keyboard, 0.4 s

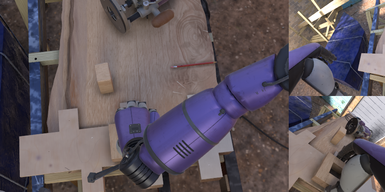R -74 1345 336, 0 100 0, -12 0 99, 114, tips 26 12 218, 37 152 219, 7 152 219, -22 152 213, -49 151 191. L -426 1176 123, 0 100 0, 79 0 -62, 168, tips 26 18 216, 37 -182 218, 7 -183 219, -22 -184 213, -49 -181 180. Camera 1505, -2 94 34, 100 2 0

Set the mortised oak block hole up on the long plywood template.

R> f6 x15
